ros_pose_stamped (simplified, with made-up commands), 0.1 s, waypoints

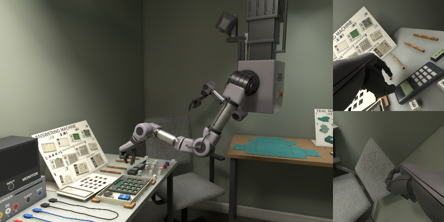R 592 -425 258, 0 0 -100, 100 0 0, 0, tips 33 78 94, 26 110 121, 5 40 64, -11 37 59, -27 36 54. L 593 395 69, 3 0 -100, -99 -14 -3, 11, tips 15 -28 124, 22 -64 125, 5 -43 74, -11 -40 66, -27 -38 59. Base. Camera -324 1389 543, 55 -82 -14, -83 -55 -1
right_pose: {position: {x: 0.5924, y: -0.4251, z: 0.2578}, orientation: {x: 0.707, y: 0.707, z: 0.001, w: 0.000}}
right_gripper: {position: 0.0000}
right_thumb: {thumb_x: 0.0327, thumb_y: 0.0778, thumb_z: 0.0943}
right_index: {index_x: 0.0264, index_y: 0.1100, index_z: 0.1212}
right_middle: {middle_x: 0.0050, middle_y: 0.0400, middle_z: 0.0638}
right_ring: {ring_x: -0.0112, ring_y: 0.0373, ring_z: 0.0591}
right_little: {little_x: -0.0268, little_y: 0.0361, little_z: 0.0541}
left_pose: {position: {x: 0.5928, y: 0.3954, z: 0.0691}, orientation: {x: -0.756, y: 0.655, z: -0.013, w: 0.009}}
left_gripper: {position: 0.0106}
left_thumb: {thumb_x: 0.0153, thumb_y: -0.0282, thumb_z: 0.1242}
left_index: {index_x: 0.0220, index_y: -0.0641, index_z: 0.1253}
left_middle: {middle_x: 0.0050, middle_y: -0.0435, middle_z: 0.0740}
left_ring: {ring_x: -0.0113, ring_y: -0.0404, ring_z: 0.0656}
left_little: {little_x: -0.0270, little_y: -0.0375, little_z: 0.0592}
base: {forward: 0.0000, left: 0.0000, turn_left: 0.000}

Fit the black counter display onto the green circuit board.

right_pose: {position: {x: 0.5925, y: -0.4246, z: 0.2576}, orientation: {x: 0.705, y: 0.709, z: -0.002, w: 0.000}}
right_thumb: {thumb_x: 0.0322, thumb_y: 0.0784, thumb_z: 0.0950}
right_index: {index_x: 0.0267, index_y: 0.1100, index_z: 0.1212}
right_middle: {middle_x: 0.0050, middle_y: 0.0400, middle_z: 0.0637}
right_ring: {ring_x: -0.0110, ring_y: 0.0374, ring_z: 0.0590}
right_little: {little_x: -0.0266, little_y: 0.0362, little_z: 0.0540}
left_pose: {position: {x: 0.6201, y: 0.3654, z: 0.0686}, orientation: {x: -0.848, y: 0.530, z: -0.012, w: 0.015}}
left_gripper: {position: 0.0134}
left_thumb: {thumb_x: 0.0152, thumb_y: -0.0264, thumb_z: 0.1250}
left_index: {index_x: 0.0221, index_y: -0.0668, index_z: 0.1258}
left_middle: {middle_x: 0.0050, middle_y: -0.0436, middle_z: 0.0750}
left_ring: {ring_x: -0.0112, ring_y: -0.0404, ring_z: 0.0660}
left_little: {little_x: -0.0270, little_y: -0.0376, little_z: 0.0599}
base: {forward: 0.0001, left: -0.0001, turn_left: 0.000}
